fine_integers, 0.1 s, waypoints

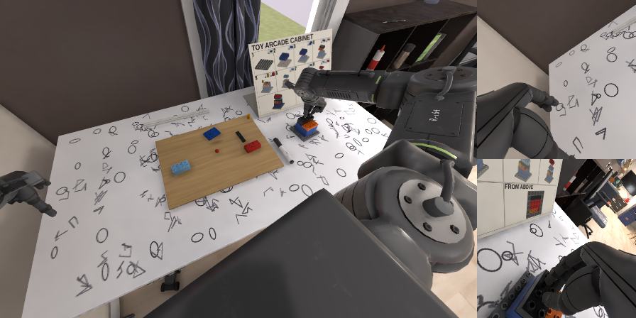R 436 -596 797, 0 0 -100, 3 -100 0, 8, tips 13 29 105, 20 49 106, 5 50 106, -8 34 56, -18 33 50. L 490 240 903, 0 0 -100, -99 -17 0, 81, tips 12 8 104, 20 -86 105, 5 -87 105, -9 -34 55, -18 -33 50. Base. Head -33 55. Camera 114 -41 1284, 48 -32 -82, -55 -84 0
43592,-59588,79746,-31401,-443,-19,848,1262,2856,10452,2003,4927,10593,492,4999,10564,-825,3396,5553,-1833,3329,4988,49015,24050,90282,-24032,20207,73,8060,1248,775,10406,2024,-8618,10533,515,-8665,10550,-857,-3382,5527,-1824,-3315,4997,0,0,0,-5798,9528

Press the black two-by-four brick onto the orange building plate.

43648,-59502,79544,-31369,-511,30,0,1311,3350,10304,1950,4544,10487,492,4658,10458,-832,3398,5467,-1823,3330,4996,49001,24109,90213,-24038,20214,59,8060,1250,788,10445,2010,-8637,10540,510,-8700,10537,-860,-3395,5513,-1788,-3318,4915,0,0,0,-5798,9528
